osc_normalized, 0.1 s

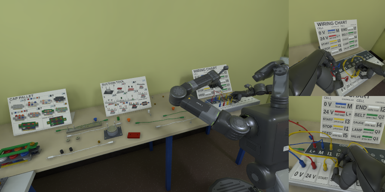R 516 -158 849, 8 53 -84, 100 -8 4, 2, tips 17 34 107, 19 56 109, 7 45 63, -10 43 56, -22 42 51. L 498 -5 1013, -5 -65 -76, -100 8 0, 11, tips 17 -28 106, 18 -66 108, 7 -43 75, -10 -40 66, -21 -39 59. Base. Camera -379 742 1496, 88 -15 -46, -20 -98 -6

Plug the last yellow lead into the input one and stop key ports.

[0.000, 0.000, 0.000, 0.000, 0.000, 0.000, 0.99, 0.000, 0.000, 0.000, 0.000, 0.000, 0.000, 0.000, 0.000, 0.000, 0.000, 0.000, 0.000, 0.000, 0.000, 0.000, 0.000, 0.000, 0.000, 0.000, 0.000, 0.000, 0.77, 0.000, 0.000, 0.000, 0.000, 0.000, 0.000, 0.000, 0.000, 0.000, 0.000, 0.000, 0.000, 0.000, 0.000, 0.000, 0.000, 0.000, 0.000]
